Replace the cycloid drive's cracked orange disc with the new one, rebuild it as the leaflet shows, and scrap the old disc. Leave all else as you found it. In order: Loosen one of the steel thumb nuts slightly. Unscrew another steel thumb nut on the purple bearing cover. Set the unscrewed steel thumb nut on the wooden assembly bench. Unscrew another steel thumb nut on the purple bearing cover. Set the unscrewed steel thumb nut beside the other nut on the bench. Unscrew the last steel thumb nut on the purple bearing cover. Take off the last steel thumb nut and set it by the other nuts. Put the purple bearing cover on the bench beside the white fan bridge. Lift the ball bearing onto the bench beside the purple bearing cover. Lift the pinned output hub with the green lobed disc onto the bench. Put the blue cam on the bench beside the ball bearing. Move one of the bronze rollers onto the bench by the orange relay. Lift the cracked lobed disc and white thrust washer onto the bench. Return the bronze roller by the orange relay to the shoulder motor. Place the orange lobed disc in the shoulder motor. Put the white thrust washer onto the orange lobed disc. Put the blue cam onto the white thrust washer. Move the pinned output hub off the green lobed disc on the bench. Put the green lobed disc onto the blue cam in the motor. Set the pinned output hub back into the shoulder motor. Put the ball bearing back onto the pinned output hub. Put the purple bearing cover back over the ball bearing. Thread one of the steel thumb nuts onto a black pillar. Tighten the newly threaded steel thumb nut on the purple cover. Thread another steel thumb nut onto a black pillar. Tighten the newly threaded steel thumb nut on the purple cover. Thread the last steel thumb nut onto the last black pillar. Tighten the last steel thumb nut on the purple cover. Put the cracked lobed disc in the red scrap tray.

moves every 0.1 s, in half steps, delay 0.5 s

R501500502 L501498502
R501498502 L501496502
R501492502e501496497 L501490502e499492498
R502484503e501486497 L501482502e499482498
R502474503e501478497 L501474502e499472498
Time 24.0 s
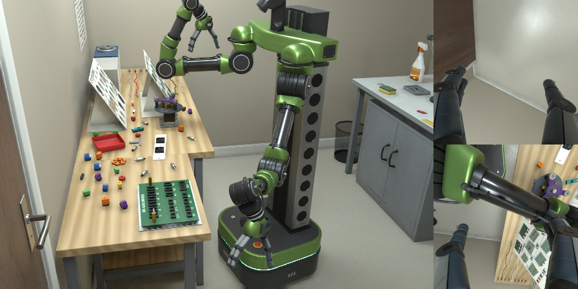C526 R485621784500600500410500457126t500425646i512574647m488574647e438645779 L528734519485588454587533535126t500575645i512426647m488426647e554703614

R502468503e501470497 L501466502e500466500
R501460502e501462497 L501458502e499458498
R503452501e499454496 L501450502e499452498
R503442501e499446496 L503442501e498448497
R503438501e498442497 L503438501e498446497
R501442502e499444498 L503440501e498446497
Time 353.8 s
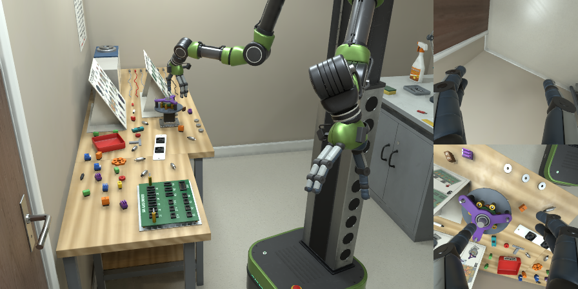C526 R450667749500600500565500424102t500440645i512559647m488559647e544608705 L564618443485588455588533535126t500575645i512426647m488426647e591587538

hold
hold
hold
hold
hold
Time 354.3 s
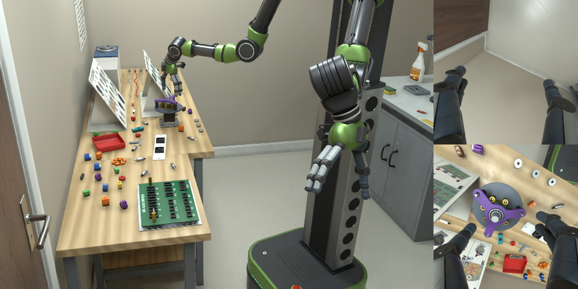C526 R444667753500600500565500424102t500440645i512559647m488559647e536605709 L564618443485588455588533535126t500575645i512426647m488426647e591587538

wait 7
R503502501
R503504501
R501508502
R500512500
R499516503
R501520502
R501524502
R501528502
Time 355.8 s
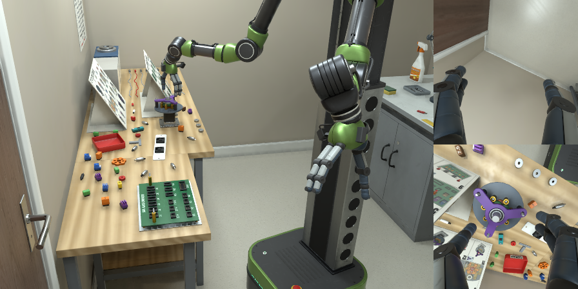C526 R444667753499600500565500424102t500440645i512559647m488559647e536605709 L564618443485588455588533535126t500575645i512426647m488426647e591587538

R498528501
R498524501500500500500
R500520500
R500518500
R501514502
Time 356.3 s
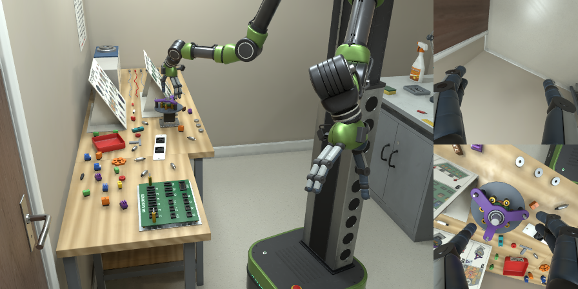C526 R443671753500600500565500424102t500440645i512559647m488559647e535605709 L564618443485588455588533535126t500575645i512426647m488426647e591587538

R501512502
R501508502
R503506501
hold
hold
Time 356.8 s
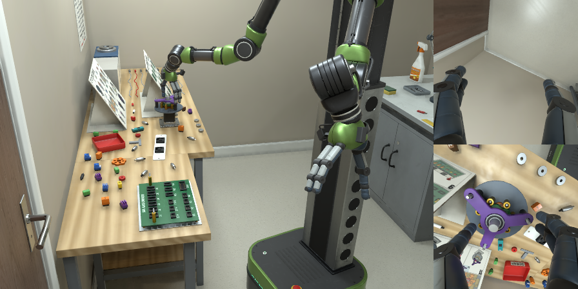C526 R443677753500600500565500424102t500440645i512559647m488559647e534604709 L564618443485588455588533535126t500575645i512426647m488426647e591587538

hold
hold
hold
hold
hold
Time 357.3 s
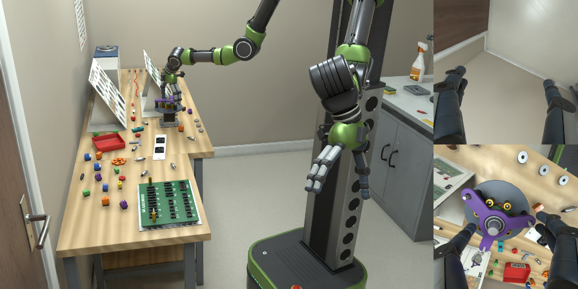C526 R443679753500600500565500424102t500440645i512559647m488559647e533604710 L564618443485588455588533535126t500575645i512426647m488426647e591587538

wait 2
Rt500505500i500495500m500495500
hold
Rt500505500i500495500m500495500
Rt500505500i500495500m500495500
Rt500505500i500495500m500495500
Rt500500501i500499500m500495500
Rt500502500i500498500m500499500
Rt500507501i500495501m500496501
Rt500512500i500491501m500493501
Rt500514500i500489500m500491500
Ri500489500
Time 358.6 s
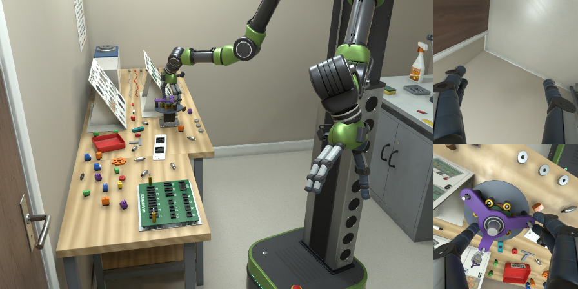C526 R443679753500600500565500424090t500445645i512554646m488551646e533604710 L564618443485588455588533535126t500575645i512426647m488426647e591587538

Rt500512500
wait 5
R500498500
hold
R502494499
R502492499
R502490499
R501490502
R501490502
R501488502
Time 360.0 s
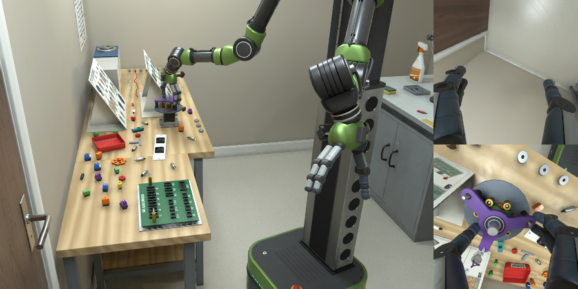C526 R443679753500600500565500424087t500448645i512553646m488550647e533604710 L564618443485588455588533535126t500575645i512426647m488426647e591587538

R503488501
R503490501
R501492502
R501494502
R501494502
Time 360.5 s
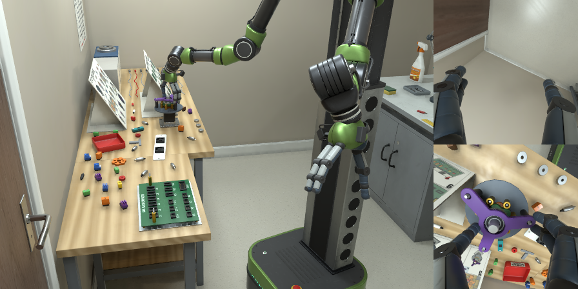C526 R443677753500600500565500424087t500447645i512553646m488550646e533604710 L564618443485588455588533535126t500575645i512426647m488426647e591587538

hold
hold
hold
hold
hold
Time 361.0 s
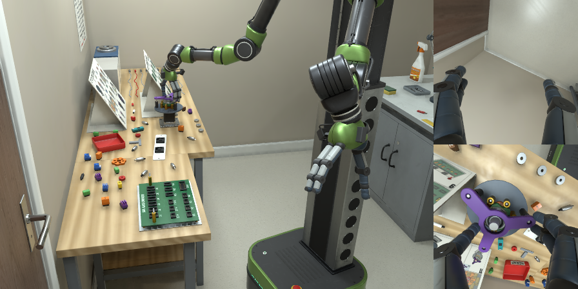C526 R443676753500600500565500424087t500447645i512553646m488550646e534604709 L564618443485588455588533535126t500575645i512426647m488426647e591587538

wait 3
R503496501
R503490501
R503482501
R503476501
R502470499
R504468495
R506472484
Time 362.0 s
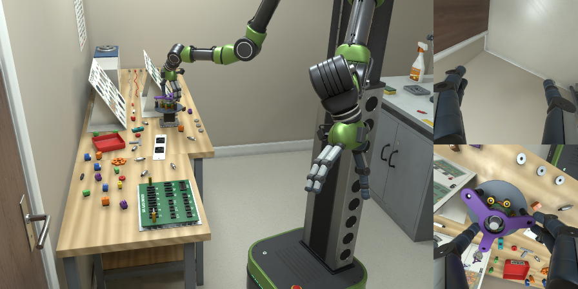C526 R443675753500600500565500424087t500447645i512553646m488550646e534604709 L564618443485588455588533535126t500575645i512426647m488426647e591587538

R511480470
R517490454
R522496441
R529498429
R530498423
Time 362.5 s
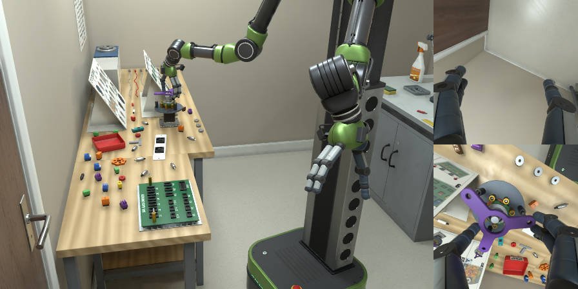C526 R443669752500600500565500424087t500447645i512553646m488550646e535605709 L564618443485588455588533535126t500575645i512426647m488426647e591587538

R531502418
R528506415
R528506415
R527504416
R527504416
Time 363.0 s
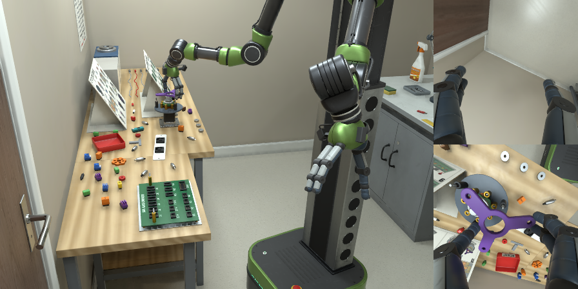C526 R447667740500600500565500424087t500447645i512553646m488550646e541607704 L564618443485588455588533535126t500575645i512426647m488426647e591587538

R527502416
R528502415
R530504416
R528506417
R527512420
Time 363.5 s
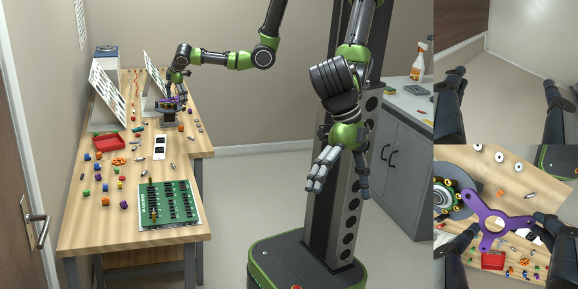C526 R453668721499600500565501424087t500448645i512553646m488550646e550610698 L564618443485588455588533535126t500575645i512426647m488426647e591587538

R523530431
R518546446
R515560458
R512564465
R512564468
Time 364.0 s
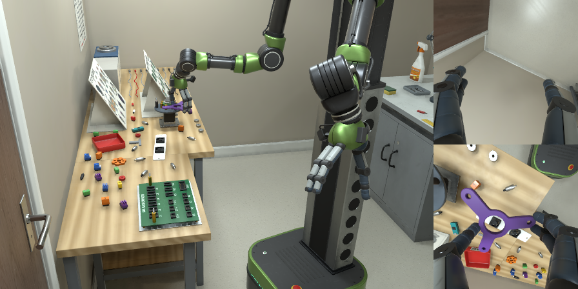C526 R459670701499600500565501424087t500448645i512553646m488550646e556611695 L564618443485588455588533535126t500575645i512426647m488426647e591587538

R510560469
R509556472
R508552473
R508550477
R509548482
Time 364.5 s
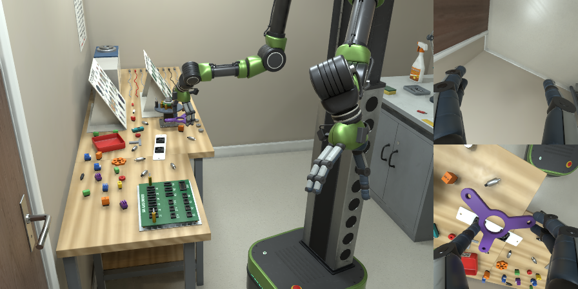C526 R462681689500600500565500424087t500448645i512553646m488550646e558611694 L564618443485588455588533535126t500575645i512426647m488426647e591587538

R508544487
R506540491
R504538495
R503536501
R501532502
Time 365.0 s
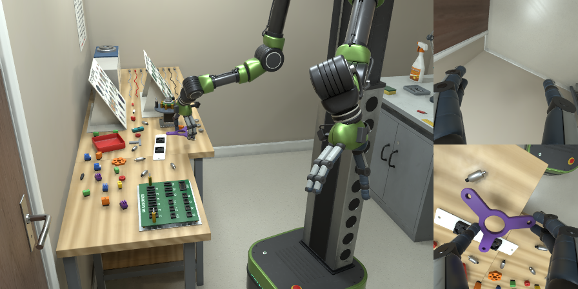C526 R464694683500600500565500424087t500448645i512553646m488550646e555611692 L564618443485588455588533535126t500575645i512426647m488426647e591587538

R501528502
R501526502
R501522502
R499516503
R499512503
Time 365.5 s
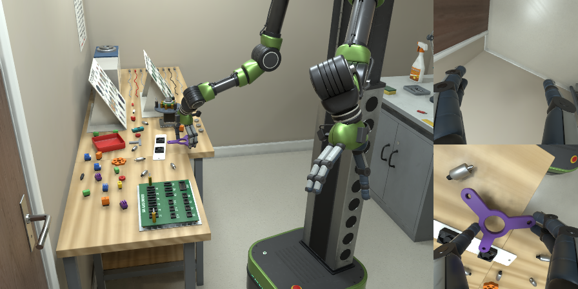C526 R465703681500600500565500424087t500448645i512553646m488550646e552610691 L564618443485588455588533535126t500575645i512426647m488426647e591587538

R501510504
R502508503
hold
hold
hold
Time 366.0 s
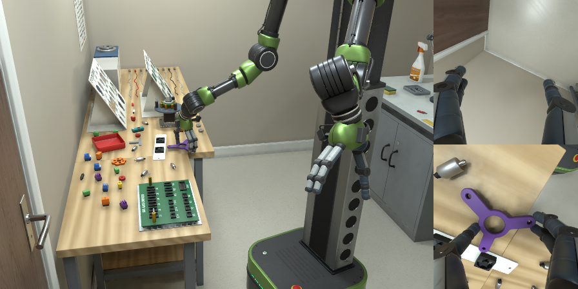C526 R465708681500600500565500424087t500448645i512553646m488550646e548609690 L564618443485588455588533535126t500575645i512426647m488426647e591587538

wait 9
R499500503
R501500504
hold
hold
hold
Rt500509500i500492500m500494500
Rt500503500i500497500m500498500
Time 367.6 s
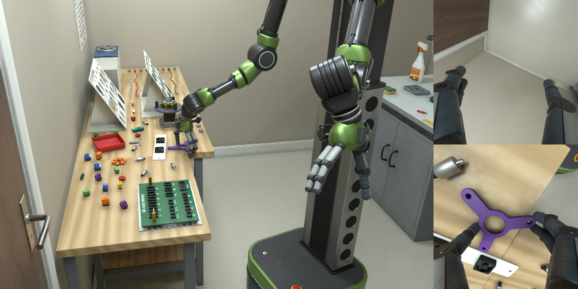C526 R465710681500600500565500424087t500448645i512553646m488550646e547609690 L564618443485588455588533535126t500575645i512426647m488426647e591587538

Rt500499500i500501500m500501500
Rt500498500i500502500m500502500
Rt500497500i500503500m500503500
Rt500496500i500504500m500504500
Rt500494500i500505500m500507500
Rt500496500i500502500
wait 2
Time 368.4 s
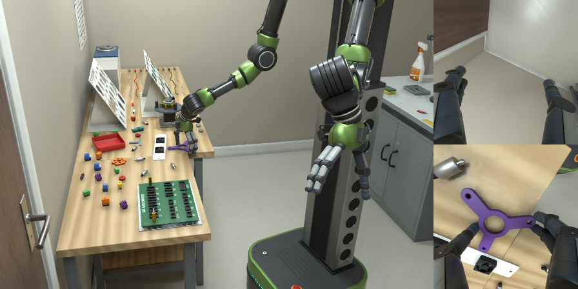C526 R465710681500600500565500424091t500446645i512555646m488551646e547609690 L564618443485588455588533535126t500575645i512426647m488426647e591587538

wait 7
R499494503
R499488503
R501478502
R504470502
R501458504
R498448508
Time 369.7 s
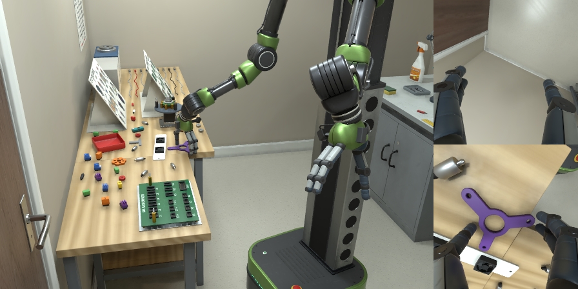C526 R465710681500600500565500424102t500440645i512559646m488559646e547609690 L564618443485588455588533535126t500575645i512426647m488426647e591587538

R495442518
R494440523
R495458521499500498500
R499478513
hold
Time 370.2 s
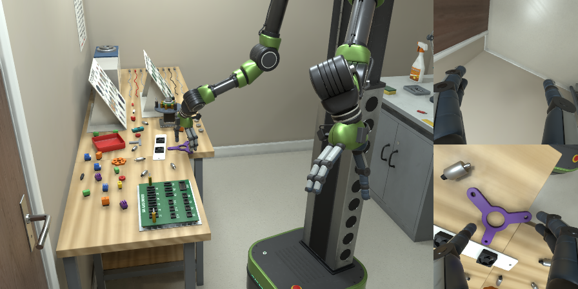C526 R465704681500600500565500424102t500440645i512559646m488559646e551610691 L564618443485588455588533535126t500575645i512426647m488426647e591587538

hold
hold
R493476525t500509500i500491500m500491500
R485454549499500498500t500513500i500487500m500488500
R479436568t500513500i500487500m500488500
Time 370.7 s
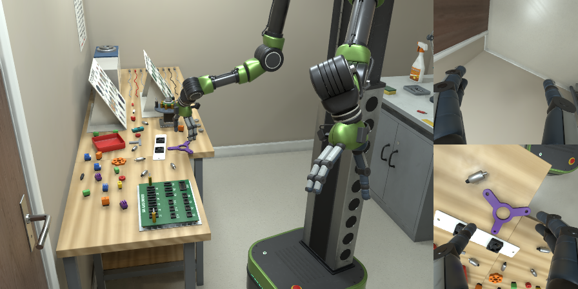C526 R464694685500600499565499424102t500440645i512559646m488559646e555611693 L564618443485588455588533535126t500575645i512426647m488426647e591587538

R478434574496500498500t500512500i500487500m500488500
R478436574t500512500i500487500m500488500
R478438574t500512500i500488500m500488500
R478440574499500498500t500512500i500488500m500488500
R477442572t500512500i500488500m500488500
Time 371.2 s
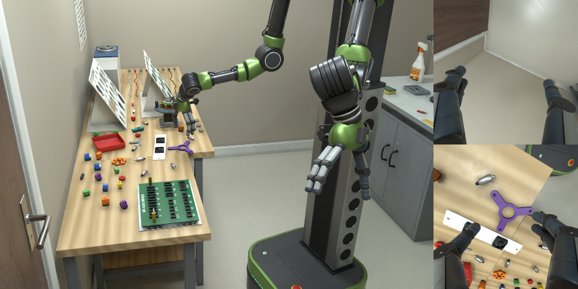C526 R462689689501600499565499424083t500450645i512550646m488550646e555611693 L564618443485588455588533535126t500575645i512426647m488426647e591587538

R476448575498500497500t500510500i500490500m500488500
R476456578t500503500i500498500m500497500
R475468580t500502500i500498500m500498500
R472478583t500502500m500498500
R471490588t500507498i500495499m500495499
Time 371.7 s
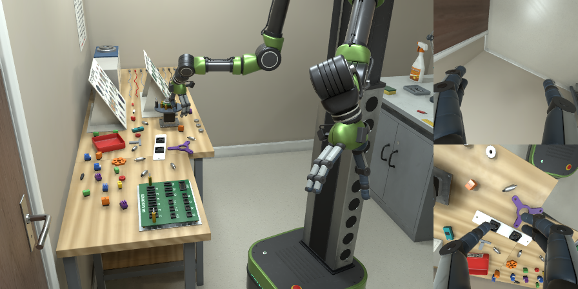C526 R457675706502600497565496424048t500467645i512532646m488533647e554611696 L564618443485588455588533535126t500575645i512426647m488426647e591587538

R469498592t500501500i500499500m500499500
R469504592t500505499i500496499m500496499
R469504589t500498501i500500501m500500501
R472502585
R474500581
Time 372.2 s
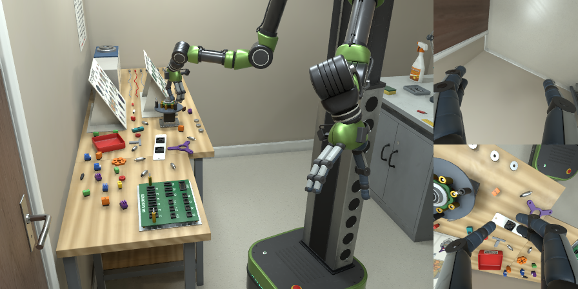C526 R451667723503600496565495424033t500475645i512525646m488525647e547609699 L564618443485588455588533535126t500575645i512426647m488426647e591587538

R477498572
R481498564
R485498552
R485500542
R489498530
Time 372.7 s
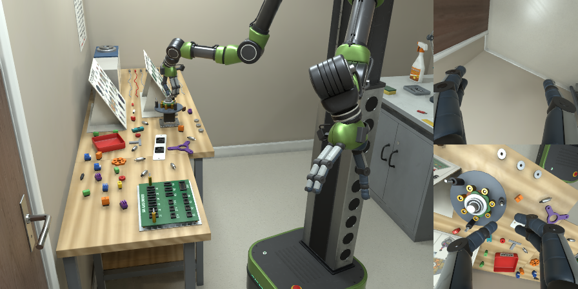C526 R444668743504600496565494424029t500477645i512523647m488523647e537606705 L564618443485588455588533535126t500575645i512426647m488426647e591587538

R493498522
hold
hold
hold
hold
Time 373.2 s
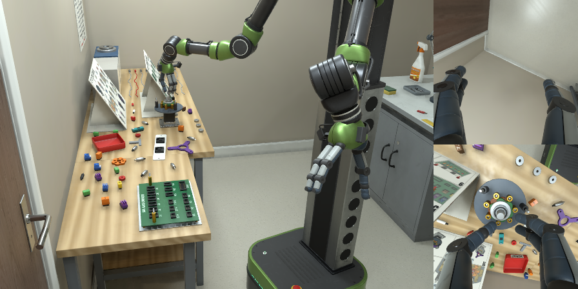C526 R440668755504600496565494424030t500476645i512523647m488523647e530602712 L564618443485588455588533535126t500575645i512426647m488426647e591587538

hold
hold
R502500499
hold
hold
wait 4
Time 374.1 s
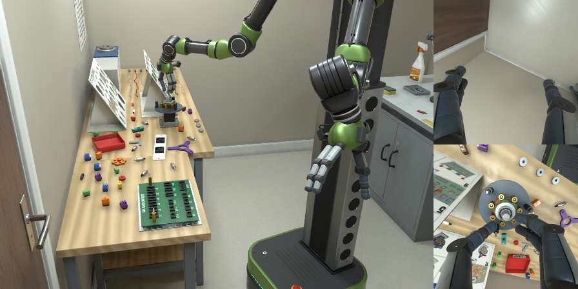C526 R439668757503600496565495424030t500476645i512523647m488523647e528601713 L564618443485588455588533535126t500575645i512426647m488426647e591587538

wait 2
R503500501
R503504501
R504510502
R502516503
R501520504
R501522504
R502522503
R504520502
R504518502
R504514502
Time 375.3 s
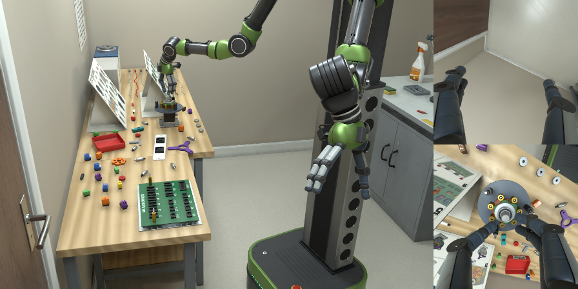C526 R439669757503600496565495424030t500476645i512523647m488523647e528601713 L564618443485588455588533535126t500575645i512426647m488426647e591587538

R501510502
hold
R501502502
hold
hold
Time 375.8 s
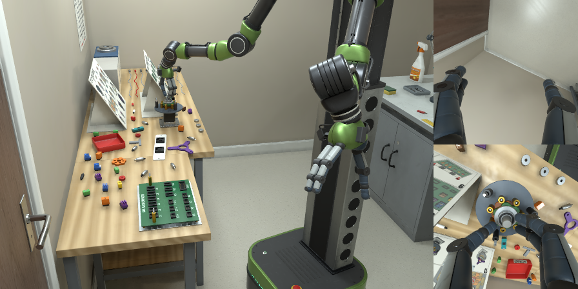C526 R439674757504600496565495424030t500476645i512523647m488523647e527600714 L564618443485588455588533535126t500575645i512426647m488426647e591587538

hold
hold
hold
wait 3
R502498499
R501500497
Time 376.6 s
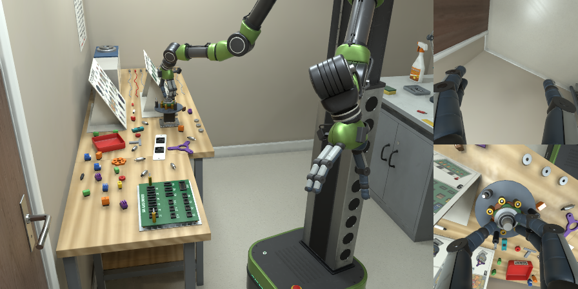C526 R439676758503600496565495424030t500476645i512523647m488523647e527600714 L564618443485588455588533535126t500575645i512426647m488426647e591587538

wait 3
Rt500504500i500495500m500495500
Rt500505500i500494500m500494500
Rt500505500i500494500m500494500
Rt500505500i500494500m500494500
Rt500505500i500494500m500494500
Rt500505500i500494500m500494500
Rt500505500i500494499m500494499
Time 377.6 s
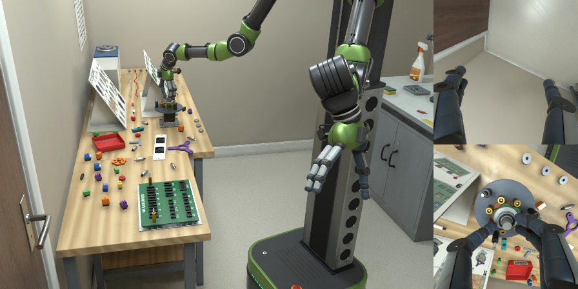C526 R439676757503600496565495424029t500477645i512522647m488522647e527600714 L564618443485588455588533535126t500575645i512426647m488426647e591587538

Rt500505500i500494499m500493499
Rt500505500i500494500m500494500
Rt500506500m500495500
Rt500506500i500499500m500496500
Rt500502499i500497499m500498499
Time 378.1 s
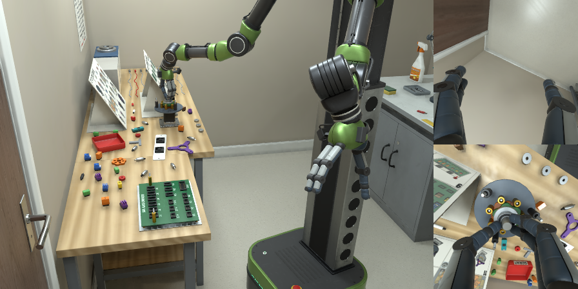C526 R439676757503600496565495424012t500485645i512513647m488513647e527600714 L564618443485588455588533535126t500575645i512426647m488426647e591587538

Rt500506497i500493498m500494498
Rt500510495i500490496m500492497
R502500499t500513494i500488495m500491496
hold
Rt500508497i500493497
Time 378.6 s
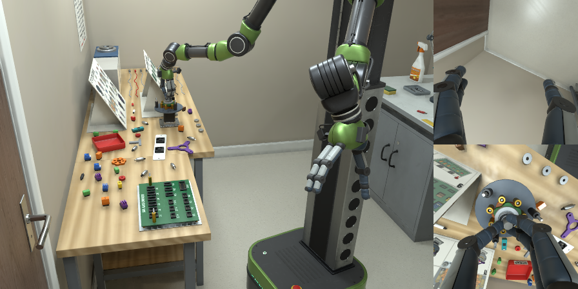C526 R439676757503600496565495424001t500490646i512509648m488506647e527600714 L564618443485588455588533535126t500575645i512426647m488426647e591587538

hold
Rt500501500i500499500m500499500
Rt500501500i500499500
Rt500501500
Rm500500501
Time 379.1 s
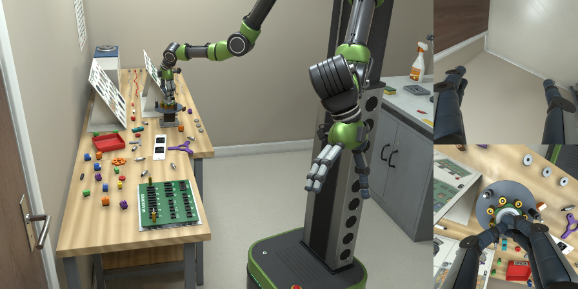C526 R439676758504600497565495425000t500497642i512501645m488499644e527600714 L564617443485588454588533535126t500575645i512426647m488426647e591587538

Rt500502499
R503498501t500501501
R503496501t500499501i500502501m500503501
R503494501t500496503i500504503m500505502
R503494501t500495503i500506503m500506503
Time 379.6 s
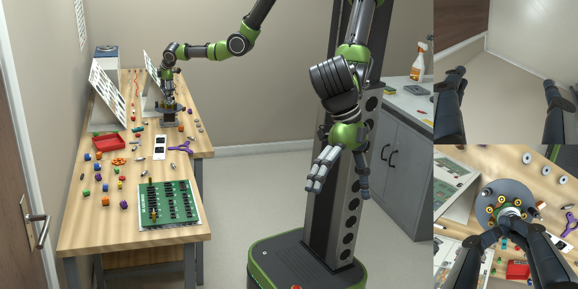C526 R439676757503600496565495424000t500501641i512497643m488496643e526600714 L564618443485588455588533535126t500575645i512426647m488426647e591587538

R503492501t500496502i500505502m500505502
R503492501t500496502i500505502m500505502
R501490502
R500490500t500498501i500503501
hold
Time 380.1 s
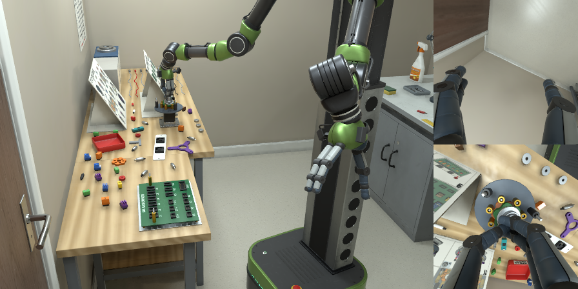C526 R439675757503600496565495424000t500501642i512497644m488497644e527600714 L564618443485588455588533535126t500575645i512426647m488426647e591587538

R503494501m500501500
Rt500501500i500499500
Rt500502499m500499499
R501498502i500498499m500498499
hold
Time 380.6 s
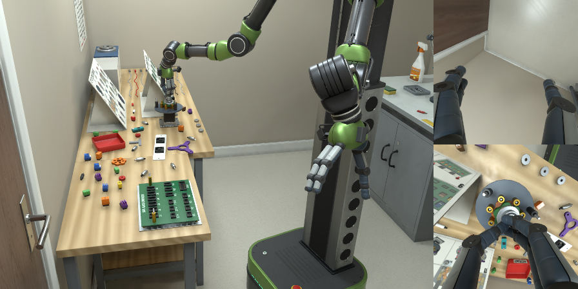C526 R439674757503600496565495424000t500497645i512502646m488501646e527600713 L564618443485588455588533535126t500575645i512426647m488426647e591587538

Rt500500499i500499500m500499500
Rt500499500i500501500m500500501
Rt500501500i500500501
Ri500499499m500499499
Rm500499499
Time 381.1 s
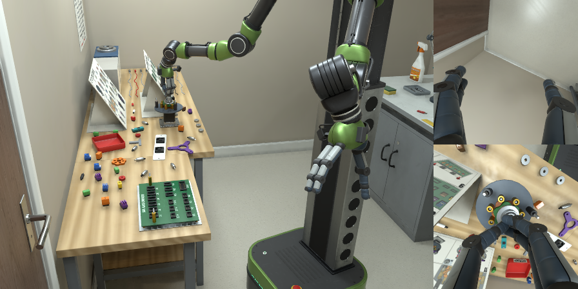C526 R439673757503600496565495424000t500497644i512502646m488502645e527601713 L564618443485588455588533535126t500575645i512426647m488426647e591587538

Rt500501500i500501500m500501500
Rt500499500
hold
R503498501t500493501i500507502m500507501
R503496501t500481502i500520502m500520502
R503492501t500472501i500525501m500525501
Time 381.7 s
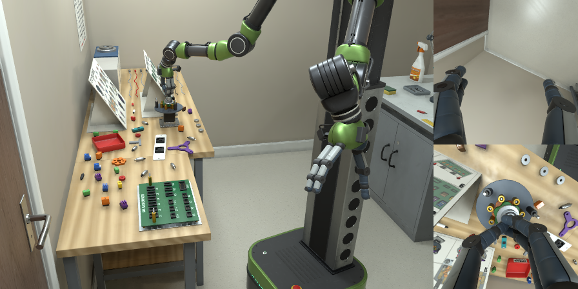C526 R439673757503600496565495424000t500497645i512501645m488501646e527600713 L564618443485588455588533535126t500575645i512426647m488426647e591587538

R503492501t500477500i500528500m500527500
R504494499t500486499i500525500m500524499
R504496499i500523500m500521499
Ri500515500m500512500
Ri500501501m500500501
